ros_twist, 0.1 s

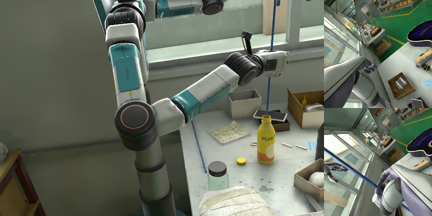R 474 -195 424, 20 97 -11, 96 -21 -16, 0, tips 17 39 103, 20 54 102, 7 33 70, -8 29 64, -17 31 56. L 634 32 534, 0 0 -100, -100 0 0, 93, tips 15 10 122, 21 -103 119, 4 -105 123, -13 -106 119, -28 -102 98. Camera 145 -1129 751, -4 89 -45, 99 -2 -14

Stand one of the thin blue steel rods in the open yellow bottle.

right_twist: {linear: {x: -0.001, y: 0.004, z: -0.053}, angular: {x: 0.05, y: -0.02, z: 0.00}}
right_gripper: {position: 0.000}
right_thumb: {thumb_x: 0.000, thumb_y: 0.000, thumb_z: 0.000}
right_index: {index_x: 0.000, index_y: 0.000, index_z: 0.000}
right_middle: {middle_x: 0.000, middle_y: 0.000, middle_z: 0.000}
right_ring: {ring_x: 0.000, ring_y: 0.000, ring_z: 0.000}
right_little: {little_x: 0.000, little_y: 0.000, little_z: 0.000}
left_twist: {linear: {x: 0.000, y: 0.000, z: 0.000}, angular: {x: 0.00, y: 0.00, z: 0.00}}
left_gripper: {position: 0.093}
left_thumb: {thumb_x: 0.000, thumb_y: 0.000, thumb_z: 0.000}
left_index: {index_x: 0.000, index_y: 0.000, index_z: 0.000}
left_middle: {middle_x: 0.000, middle_y: 0.000, middle_z: 0.000}
left_ring: {ring_x: 0.000, ring_y: 0.000, ring_z: 0.000}
left_little: {little_x: 0.000, little_y: 0.000, little_z: 0.000}
